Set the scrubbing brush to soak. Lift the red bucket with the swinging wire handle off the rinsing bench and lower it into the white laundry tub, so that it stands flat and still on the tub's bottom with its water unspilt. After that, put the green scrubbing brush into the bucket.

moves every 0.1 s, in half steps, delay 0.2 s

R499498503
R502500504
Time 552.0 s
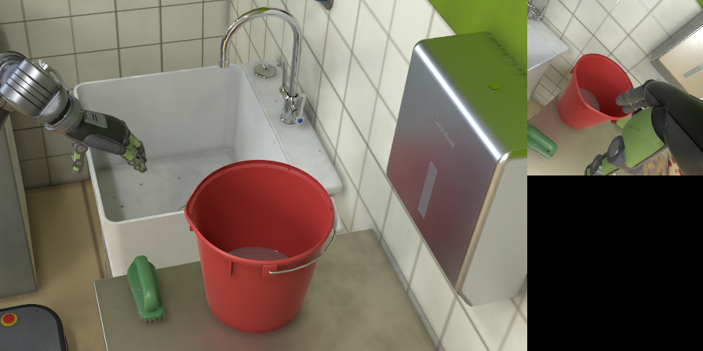C543 R448736508500600500596500529083t516498613i525600610m507602614r489602610l471598591e393731553

R515508504498496501500
R539520508492492502500
R569534516487488501500e521512497
R596548526485482500500e524514495
R614560537484476499500e532520492
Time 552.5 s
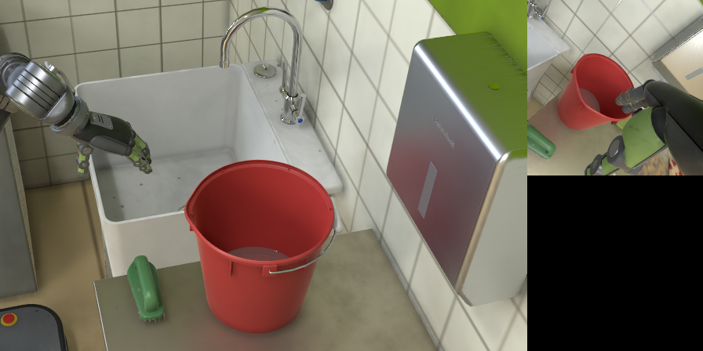C543 R451738508500600498595501531083t516498613i525600610m507602614r489602610l471598591e395732553

R627570551482472495500e540526495
R637576567484470490500e542532496
R640578583486468484500e542536496
R634576594490468478500e541536498
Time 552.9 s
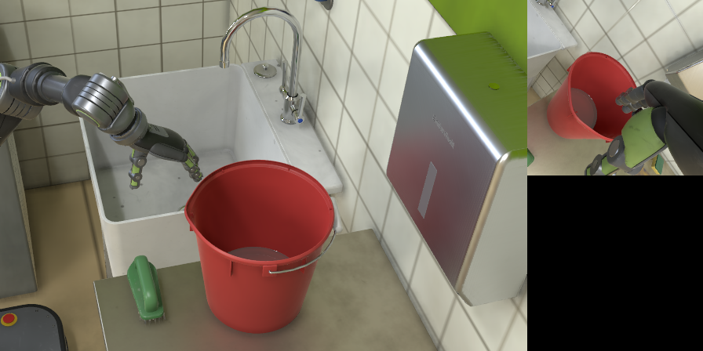C543 R473750515501599487589505545083t516498613i525600610m507602614r489602610l471598591e401736552

R628570604494468474500e539538498
R612558604498472472500e536538497
R598542602504476470500e530538499
R581528593508482470500e526534499
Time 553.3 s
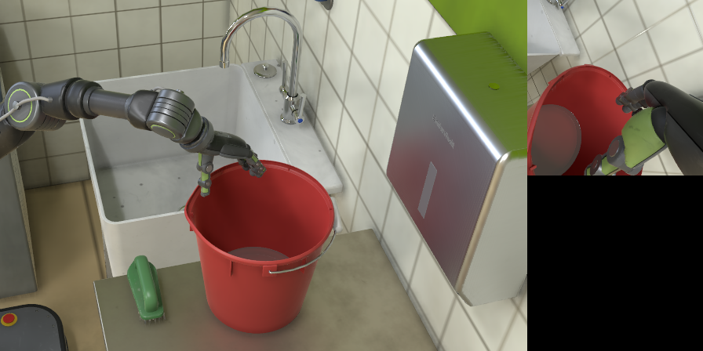C543 R501766533516597482577499564083t516498613i525600610m507602614r489602610l471598591e409744551

R566516580509488472500e520528500
R549508563509492476500e515522500
R534500546507494481500e513516499
R520498528506496489500e507512497
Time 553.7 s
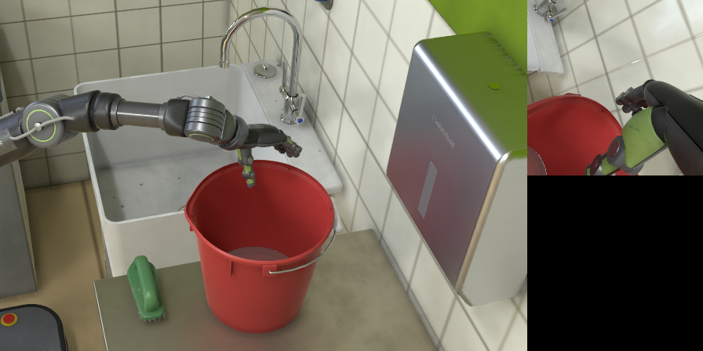C543 R520773552536593489566483573083t516498613i525600610m507602614r489602610l471598591e415751551

R509496514504498494500e503508497
hold
hold
hold
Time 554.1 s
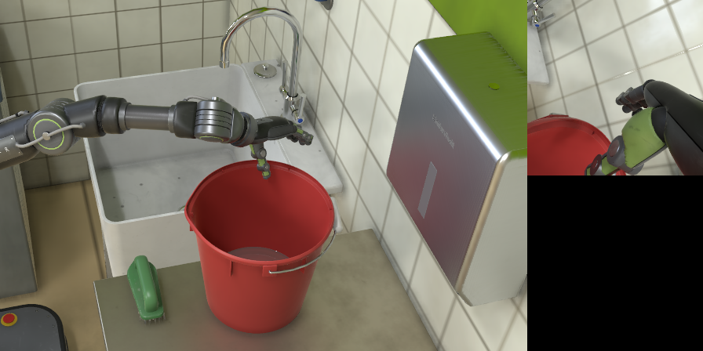C543 R525773558544590493562475574083t516498613i525600610m507602614r489602610l471598591e417754550

hold
hold
R493496503
hold
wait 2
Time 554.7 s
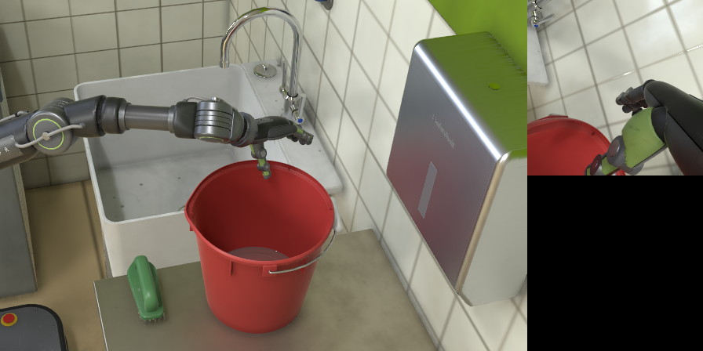C543 R525773558544589494562474574083t516498613i525600610m507602614r489602610l471598591e417754551

hold
R501504502t500503500i500497501m500497500r500497501l500498501
R503514503i500498500m500499500r500495501l501496502
R509528505t500506501i500497501m500498500r500495501
R513540505t500503500i500498501m500496500r500499500l500499501
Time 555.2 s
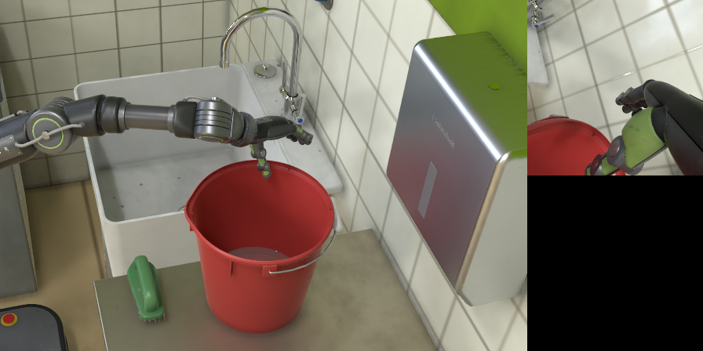C543 R525774559544589494562474574083t516500613i525599610m507601614r489600611l471596592e417753551

R511544504t500508500i500493502m500490500r500495500l500496502
R505546502t500509499i500491502m500488500r500490500l500494503
R499542503t500510499i500488502m500488500r500488500l501492503
R497538503t500510500i500494501m500489500r500490500l501492503
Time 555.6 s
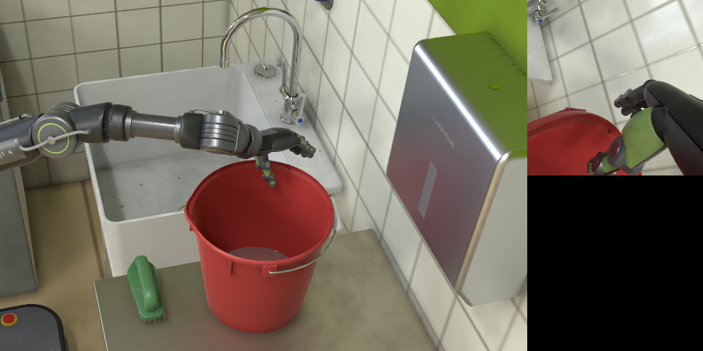C543 R528782559544590494562474574071t516506614i525593612m506594614r489594611l471592594e418757551

R496528502t500504500i500495501m500495500r500495500l501493502
R496518502t500503500m500496500r500497500l500499500
R496508502t500503500l500498501
Rt500499500i500501500m500499500
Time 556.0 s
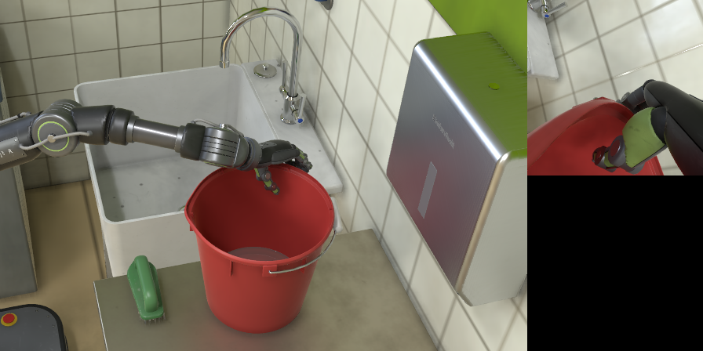C543 R528790559544589494562474574050t516516613i525582614m506583614r489583611l472583597e418756552

Rt500505500i500498500m500498500
Rt500502500i500499500m500498500r500498500l500501500
Rt500505500i500496500m500495500r500495500l500497501
Rt500505500i500498500m500495500r500495500
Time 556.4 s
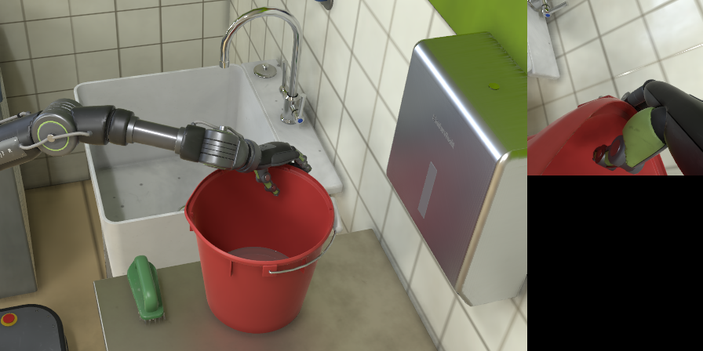C543 R528791559544589494562474574046t516518613i525580614m506581614r489582611l472582597e418756552

Rm500495500r500495500l500496501
Rt500504500m500495500r500501500l500496501
Rt500504500i500499500m500495500r500501500l500498500
Rt500504500m500495500l500501500
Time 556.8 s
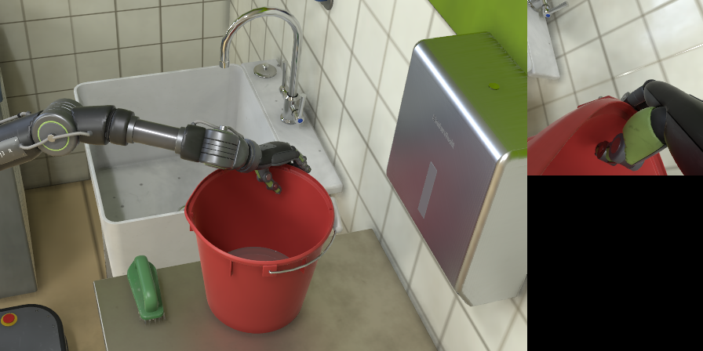C543 R528791559544589494562474574037t517523613i525578614m506575614r489578611l472580598e418756552

Rt500504500m500495500
Rt500504500i500499500m500495500
Rt500504500m500495500
Rt500504500m500495500
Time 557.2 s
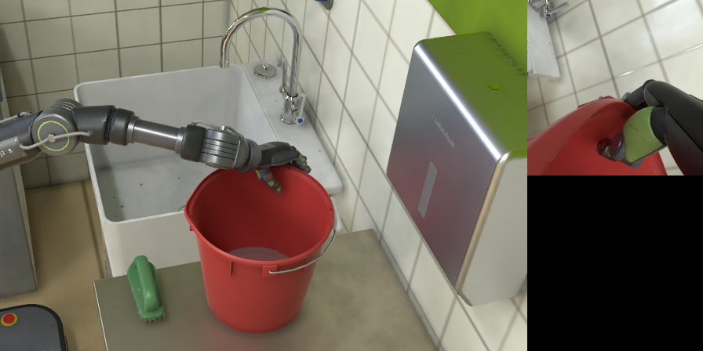C543 R528791559544589494562475574030t517527613i525577614m506569614r489579611l472580598e418756552

Rt500504500i500504500m500499500
Rt500504500
Rt500503499i500501500m500497499
R498496501499500498500t500505498i500498500m500496499r500499500
R498494501495500494500
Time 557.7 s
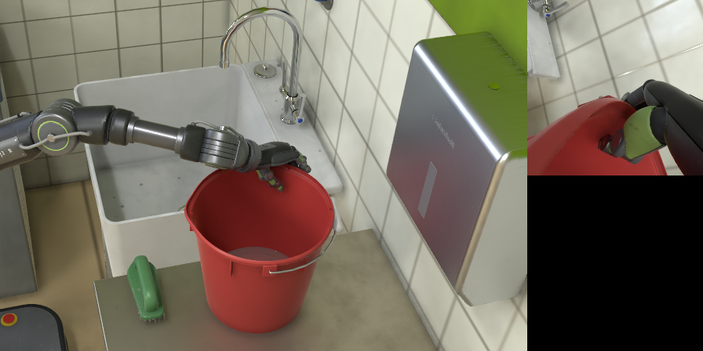C543 R528791559544589494562475574026t517531614i525580614m506567615r489579611l472580598e418756552

R498488501490500489500i500498500m500496499
R496478502483500482500
R496468500476500476500
R493466499473502475500r500499500
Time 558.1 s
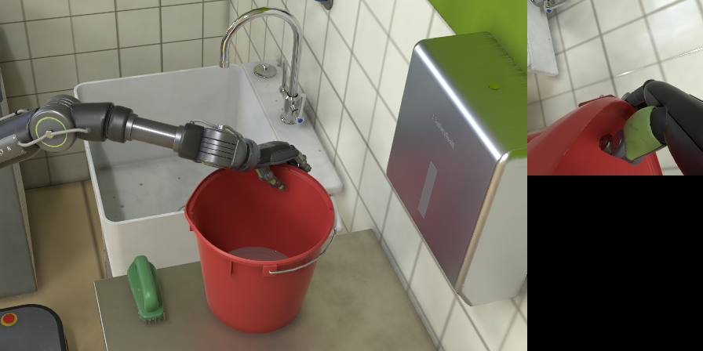C543 R528790559549587490561475575023t516532613i525577614m507566615r489579611l472580598e417754553

R488466499474506477500t501502500
R485466500482512484500i500501500m500498499
R482462499490518492500
R479458497497524497500i500501500r500499500
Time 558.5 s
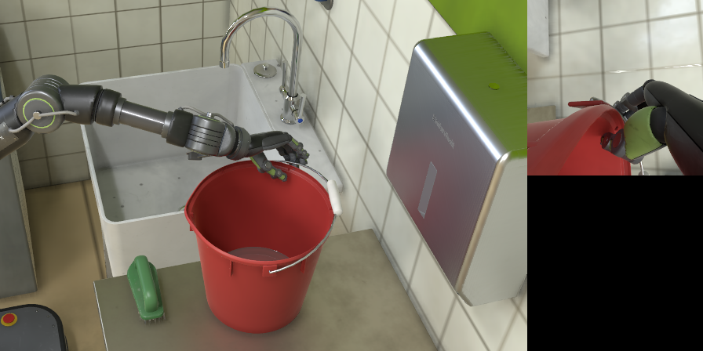C543 R528784559562574474559479578020t517535612i525577614m507566615r489578611l472580598e411746557

R474458497503528501500i500499500m499496499
R472460491509528505500t500501499i500499500
R469462486511528506500e479494536
R466464483512528508500t499499500i500499500m500500499r500499500l500498500e479494532
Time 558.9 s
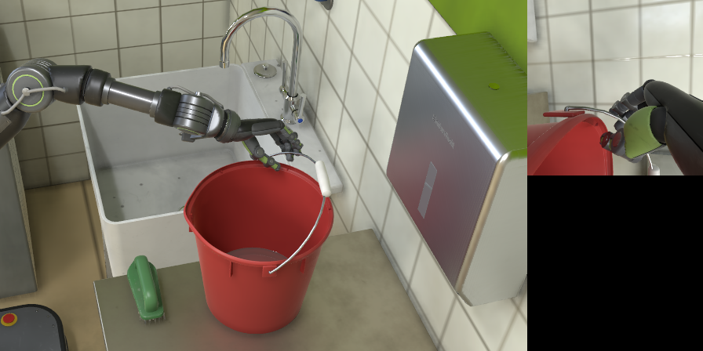C543 R524776558557573463571479567019t517536612i525577614m507565614r489577611l472580598e405742565

R462466485512526508500t499494501i500497500m500505500r500497500l500496501
R462470489513524505500t499492501i500496500m500508500r500496500l500495501
R464476490511522504500t500493501i500496500l500495501
R466482489511520504500t500496501r500498500l500496501
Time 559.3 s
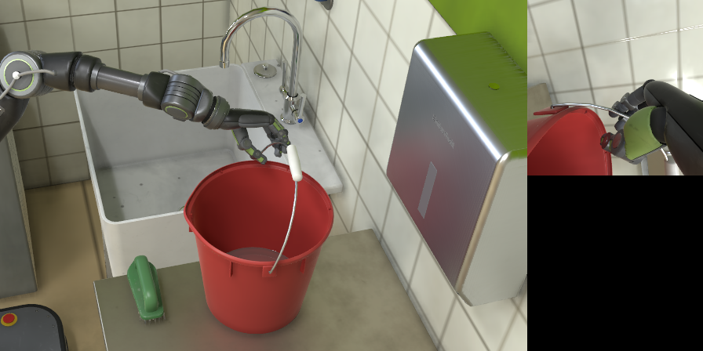C543 R517769554546579460583477551021t516534612i525575614m506567614r489576611l472579598e401740572

R470486492508516503500l500497500
R476490496505510502500l500499500
R484492499503506501500
R491496500e494494496
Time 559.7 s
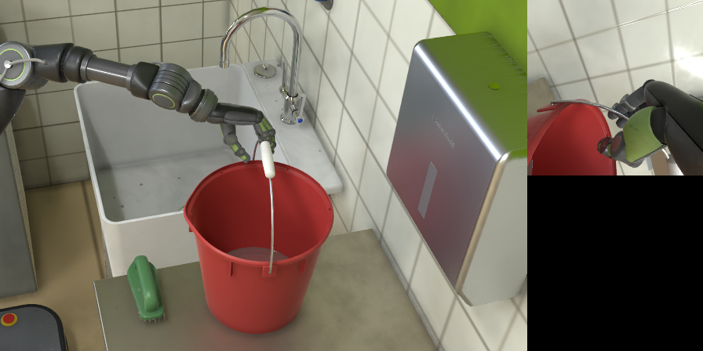C543 R511766552539583460589476538028t516528613i525572614m506572614r489573611l472572599e397740577

hold
hold
hold
hold
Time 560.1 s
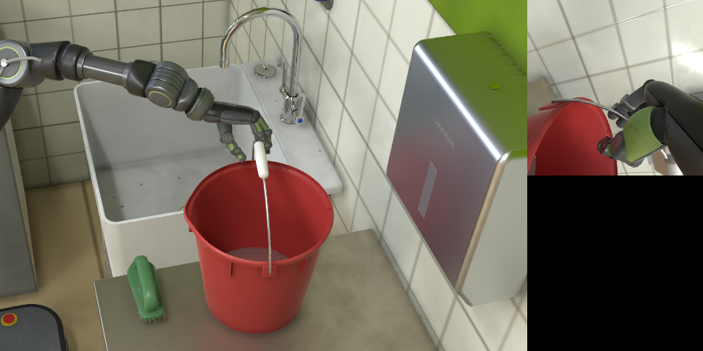C543 R509765551538583460590476536028t516528613i525572614m506572614r489573611l473572599e395739577

Rt500495500i500505500m500506500r500505500l500507499
hold
hold
hold
R499492498504500500500t500495500i500505500m500504500r500505500l499505499
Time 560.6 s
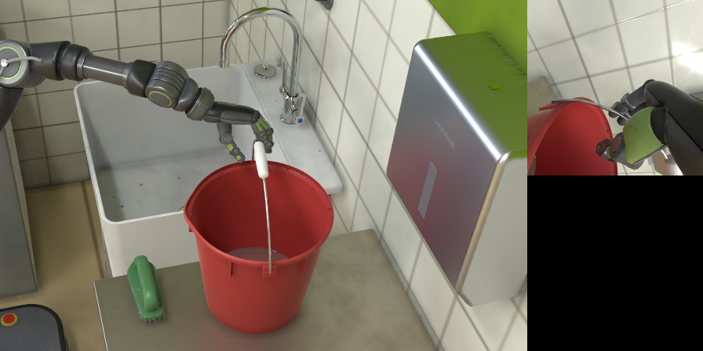C543 R509765551538583460590476536036t516524613i525576614m506577614r489577611l473577599e395739577

R505484491510500498500t500491500i500509499m500508500r500509500l499507498
R511474477519502498500t500494500i500505500m500505500r500505500l499505499
R517464461529502495500t500492500i500507499m500508500r500507500l500507498
R518458450537504494500t500497500i500503500m500502500r500502500l500504499
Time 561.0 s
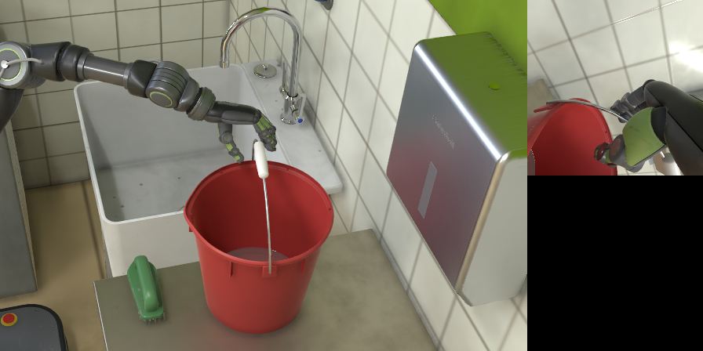C543 R510764550539585464590474535048t516518613i525582614m506583614r489583612l472582597e396738576

R512460441540506490500t500496500i500504499m500504500r500504500l500504499
R507468439540506490500t500502500i500498500m500497500r500497500l500498501
R506474438538506491500r500497500
R506480442533506491500t500507500m500494500r500495500l500495501
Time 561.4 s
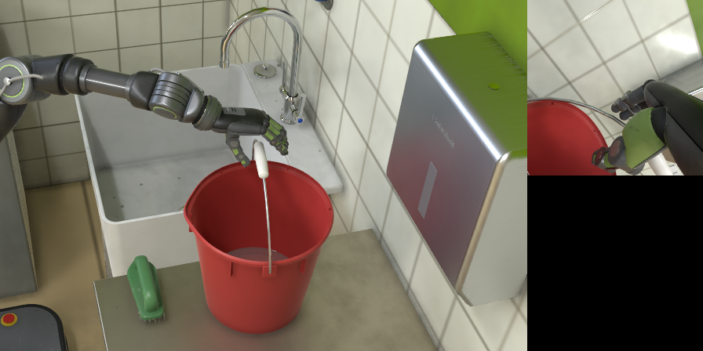C543 R514757540541590485590463524057t516514613i525586613m506587614r489587612l472587596e401737564

R506490451527506492500t500512500i500494501m500490500r500492500l500491502
R505494467519504493500t500504500i500501500m500495500r500496500l500498501
R500496487509502496500t500504500i500499500m500495500r500496500
Rt500504500i500495500m500495500r500495500l500499500
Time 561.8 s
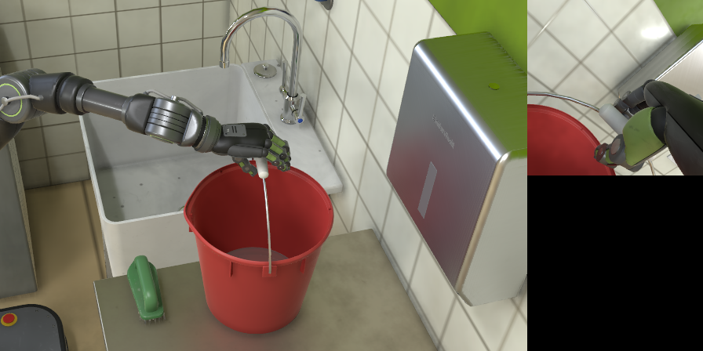C543 R516754529546589503588454511042t516522614i525582614m506579614r489580612l472579598e403738553

R497496503i500494500
Rt500504500i500494500m500495500r500495500
Rt500505500i501494500m500495500r500494500l500501500
R498490501t500505500i501494500m500495500r500494500l500501500
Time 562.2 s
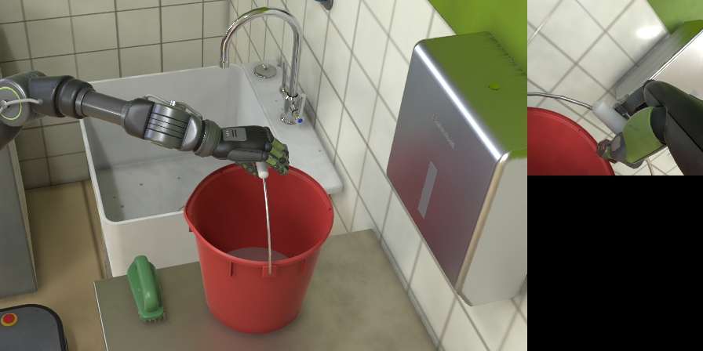C543 R516753528547588505588453510032t516526614i524574614m506573614r489575612l472578598e403738551

R496478502t500505500i500495500m500495500r500494500
R497464503t500505499i500495499m500495500r500494500l500499500
R497452503t500501499i500496499m500495500r500494500
R498450501i500495499m500495500r500493500
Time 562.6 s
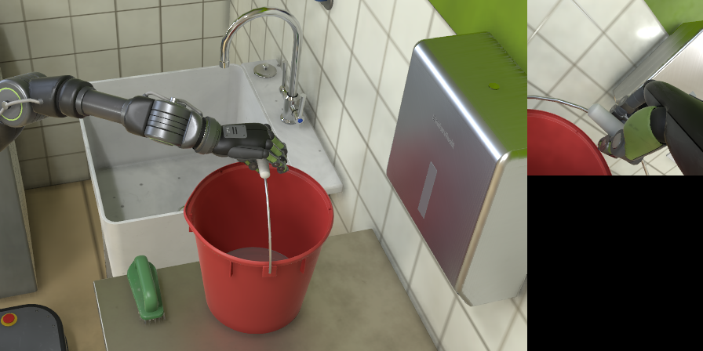C543 R516751528547588505588453510020t516531614i525567613m506568614r489568612l472579598e404738551

R497460499i500501500m500495500r500493500
R498478501t500499500m500495500r500493500l500501500
R498490501m500495500r500493499
Rm500495500l500505499
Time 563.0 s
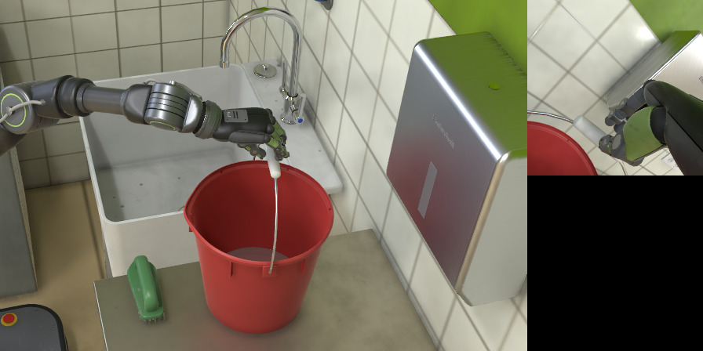C543 R516742528547588505588453510013t516531613i524560612m506562614r489560612l472578598e406741548

Ri501500500l500503499
Rt502516495i499491498m500496498r500499500
Rt500502500i500497499m500497499l500499500
Rt500502501i500498499m500498500l499500500
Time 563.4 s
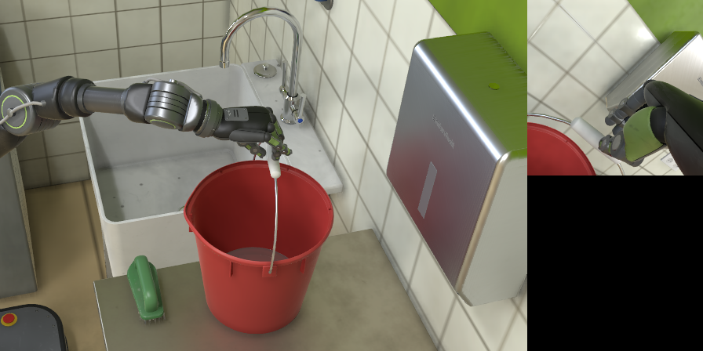C543 R517742528547588505588453510011t516531613i525560612m506556615r489555611l472582597e407741548

Rt499498502l500501500
Rt500502501i501502501l500501500
Rt500503500i501510502m500505500r500505500l500492502
Rt500497500i501515503m500513500r500511500l500487502
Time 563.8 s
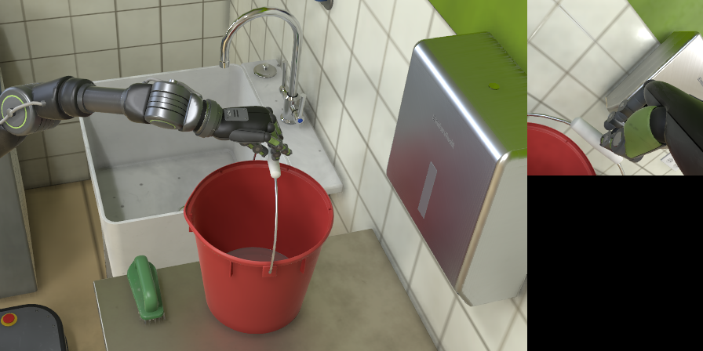C543 R517742528547588505588453510002t516535613i524552610m506554614r489555611l472583597e407741548

Rt500490500i500518503m500516501r500517500l500494501
Rt500485500i500520502m500516500r500519500l500504499
Rt500482500i500521501m500516500r500519500l500511498
Rt500483500i500519500m500519500r500515500l500511498
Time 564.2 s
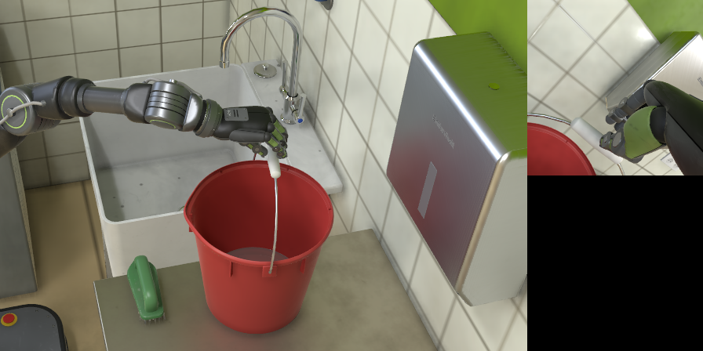C543 R517742528547588505588453510019t516532613i525566613m506567615r489567611l472573599e407741548

Rm500514500r500512500l500508498
Rt500494500
hold
hold
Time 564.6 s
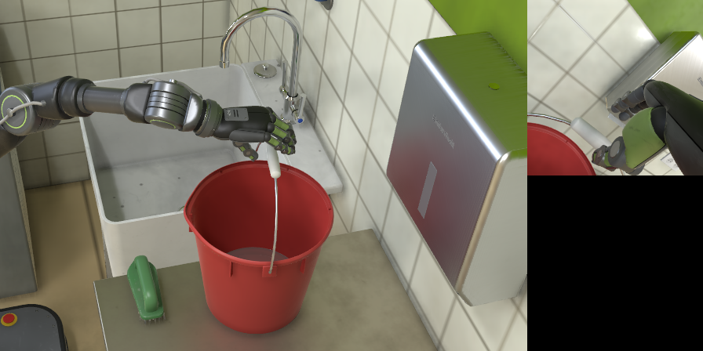C543 R517742528547588505588453510056t516514613i525586613m506586614r489586611l472585596e407741548

hold
R499502503501500497500i500499500
R501508502500500496500t500502500i500502500m500499500r500499500l500499500
R503520503500500491500i500499500
R508530503500500487500t500502500m500498500r500498500e480482505
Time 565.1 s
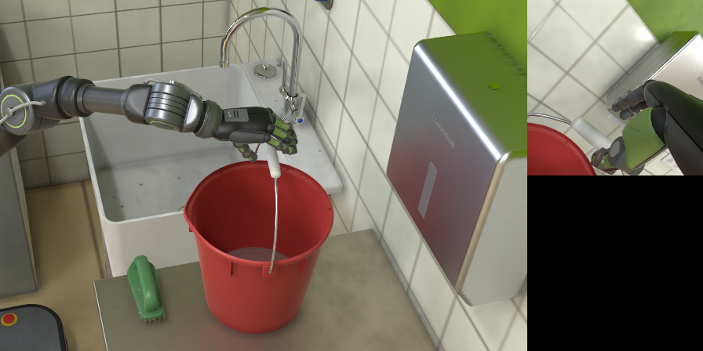C543 R517743528548588506587452509058t516513613i525587613m506587614r489588611l472587596e406741548

R511536504501500484500r500498500
R511538504501500484500t500502500m500498500r500498500l499501500
R508532503501500488500t500501500i500501500
R505522502500500491500l500501500
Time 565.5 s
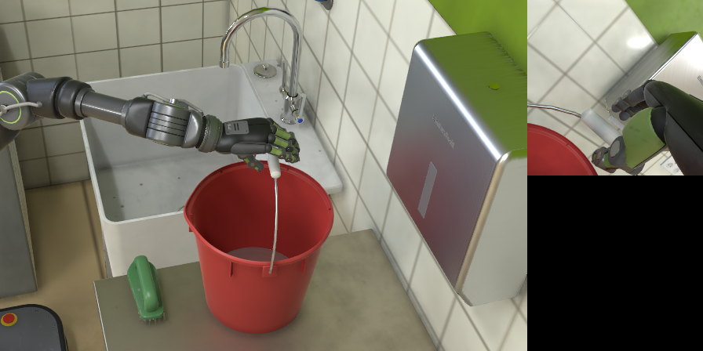C543 R519749528556583506582444509055t516514613i525586613m506586614r489586611l472586596e403738549

R501508502l500499500
Rl500498501
R497498503t500507499i500501500m500498500
Rt500501500i500503500m500499500r500499500l500502499
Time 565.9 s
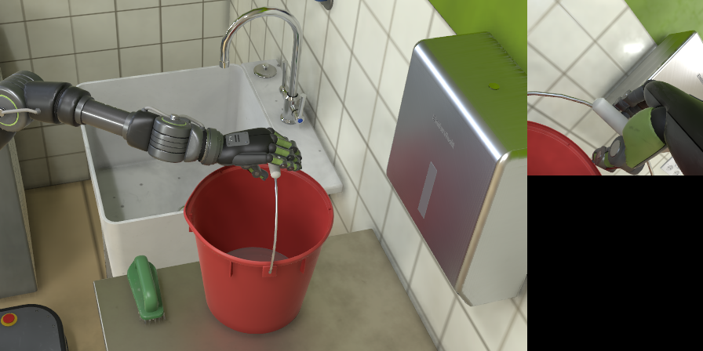C543 R521753528560580506579440509055t516515613i525587613m506585614r489585611l472586596e401737547

Rt500504500i500498500m500495500r500495500l500499500
Rt500503501i500496501m500495500l500495501
Rt500504500i500494501m500495500r500495500l500494502
R496498502t500504500i500494501m500495500r500495500l500494501
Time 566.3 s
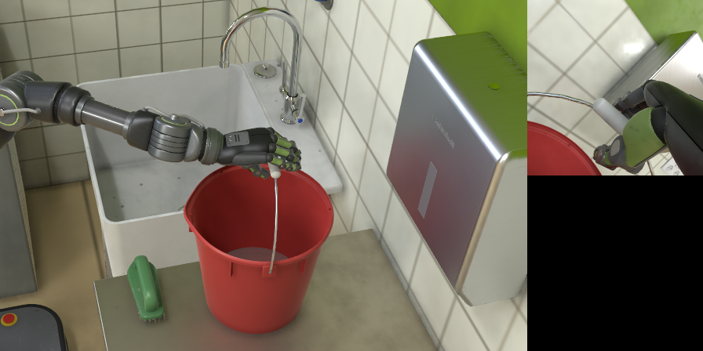C543 R521753529560580506579440509049t516519613i525586613m506582614r489583611l472584597e402737547

Rt500504500i500496501m500495500r500495500l500495501
Rt500504500i500496500m500495500r500495500
Rt500504500i500496500m500495500r500495500
Rt500504500i500494500m500495500r500495500l500496500
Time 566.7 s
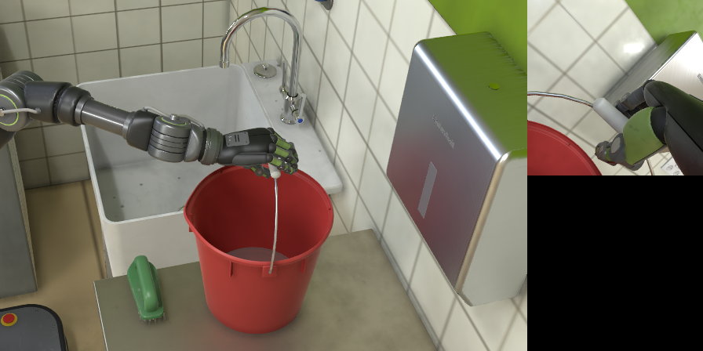C543 R521753529560580506579440509038t516523613i525580614m506576614r489577611l472576599e401737547

Rt500504500i501494500m500495500r500495500l500495500
Rt500504500i501494500m500495500r500495500l500497500
Rt500505500i500495500m500495500r500495500l500501500
Rt500505500i500495500m500495500r500495500
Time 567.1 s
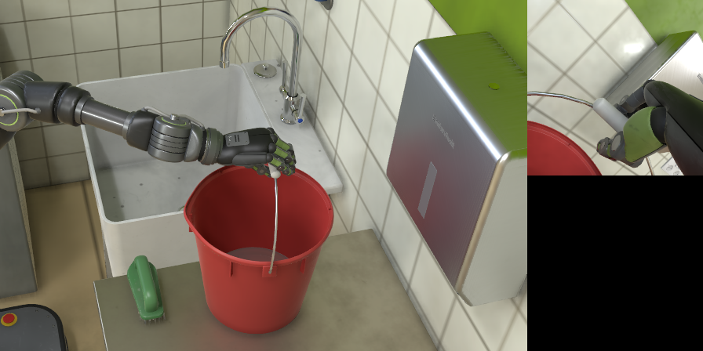C543 R521753529560580506579440509026t516528614i525571614m506570614r489571611l472571599e401737547

Rt500505500i500495499m500495500r500495500
Rt500505500i500495499m500494500r500494500
Rt500505500i500498500m500494500r500494500l500505500
Rt500505500m500494500r500494500
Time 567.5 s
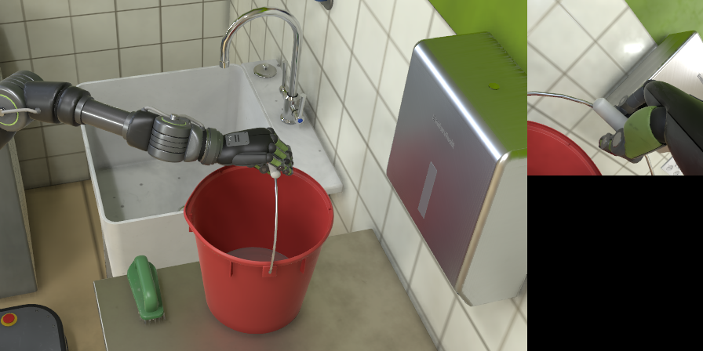C543 R521753529560580506579440509015t517533614i525564613m506564615r489565611l473572599e401737547

Rt500506500i500499500m500494500r500494500
Rt500506500i500496500m500495500r500494500l500502500
Rt501508497m500498499r500496500l500502500
Rt503525488i499489497m500495497r500494498l499500500
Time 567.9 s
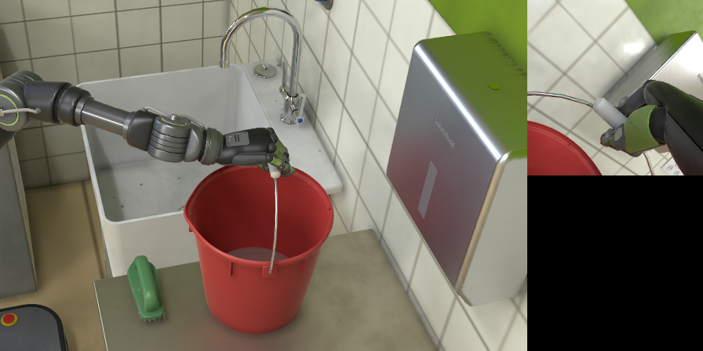C543 R521753529560580506579440509006t516538614i525564613m506557615r489558612l472577598e401737547

Rt507539475i498484494m499491494l500498500
Rt507539473i497481493m499491494r500493497l500497501
Rt507534477r500490496l500497500
Rt506532478m500494497l500497500
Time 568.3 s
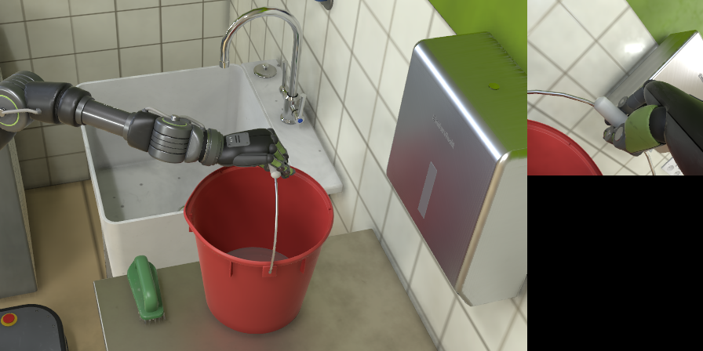C543 R521754529560580506579440509000t517545611i525560612m506552612r489557612l473575599e402737547

Ri494480492m501496498r499492497l499500500
R495494503500500500500t507535476i494481492m501497499r499494498l499503500
hold
R492492502
